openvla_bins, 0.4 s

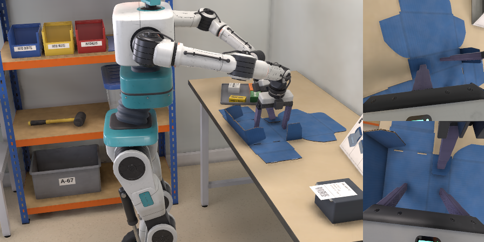R 364 25 2048, -4 79 62, 97 -11 20, 110. L 387 -19 2135, 28 96 7, 17 2 -99, 0. Base. Camera 857, -2 -92 -40

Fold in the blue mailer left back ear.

128 128 128 128 128 128 218 126 107 129 131 128 139 0 128 128 128
